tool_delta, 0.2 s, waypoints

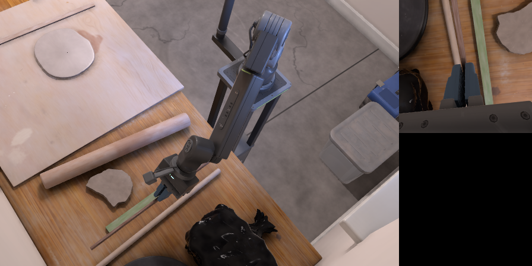R 50 1030 396, -39 87 -31, -65 -3 76, 5. Camera 1147, 12 86 49, 99 -14 0

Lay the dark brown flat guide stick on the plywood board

R495551494494500498495
